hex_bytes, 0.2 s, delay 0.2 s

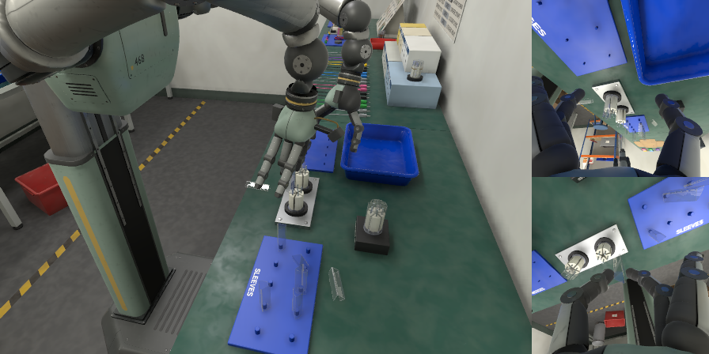R 45 409 605, -9 100 1, -55 -4 -84, 15, tips 0 -18 145, 23 94 137, 0 15 146, -23 96 135. L 171 462 819, -22 93 -30, 80 0 -60, 105, tips 0 62 145, 23 -102 129, 0 -61 147, -23 -102 129. Base. Camera 568, -2 58 81, 100 3 0

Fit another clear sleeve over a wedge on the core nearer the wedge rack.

7A76CB7FE8217E07E9FFD8008008008008008008008008008008008008057FE7FF80080080028C800800800800800800800800800800800800800800800
